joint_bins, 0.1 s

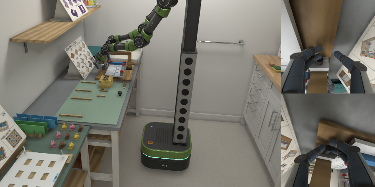R joints 10 26 45 60 -55 125, 636 -173 46, -7 48 -88, -90 -40 -15, 10, tips 0 -14 146, 12 12 146, -12 14 147. L joints -24 25 51 -16 -31 -136, 648 -46 48, 9 -27 -96, 99 7 8, 30, tips 0 24 145, 12 -23 147, -12 -23 146. Torso joints 816. Base. Camera 68 2134 949, 8 -88 -46, -99 -11 3

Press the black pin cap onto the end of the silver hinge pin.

128 128 128 128 128 128 0 128 129 127 128 127 127 128 127 128 129 121 135 130 138 126 61 128 128 128 128 128 128 128 128 128 128 128 128 128
